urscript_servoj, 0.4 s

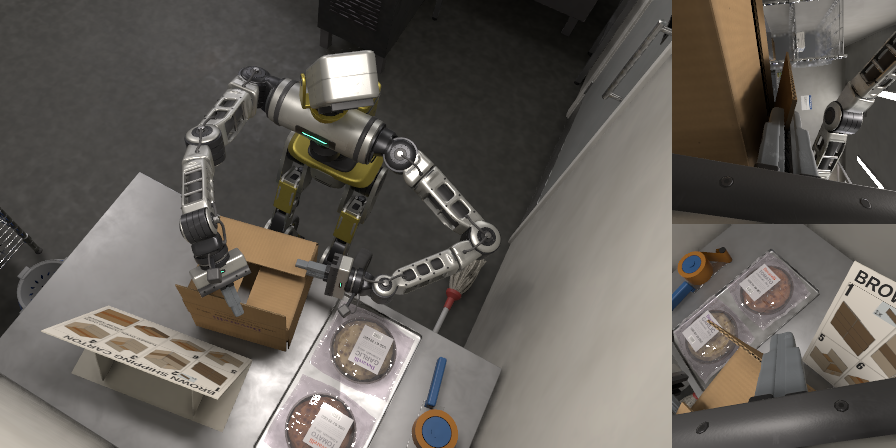R joints 110 -4 -73 31 -78 74 -19, 623 81 351, 36 58 -73, 84 -54 0, 0. L joints 60 72 -64 113 -10 40 -17, 429 131 235, 20 -98 0, -31 -6 95, 3. Torso joints 408. Base. Camera 903 363 1562, -42 -14 -90, -45 89 7
servoj([1.9112, -0.0685, -1.2808, 0.5404, -1.3623, 1.2862, -0.3361]) # right
rq_move(255) # right
servoj([1.0536, 1.2518, -1.1256, 1.9643, -0.1767, 0.6896, -0.2981]) # left
rq_move(248) # left
set_torso([0.408])
set_base([0.000, 0.000, 0.0000])

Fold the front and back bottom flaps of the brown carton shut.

servoj([1.8118, 0.0803, -1.3276, 0.9135, -1.4216, 1.1561, -0.1546]) # right
servoj([1.0504, 1.2487, -1.1278, 1.9572, -0.1754, 0.6943, -0.2998]) # left
rq_move(255) # left
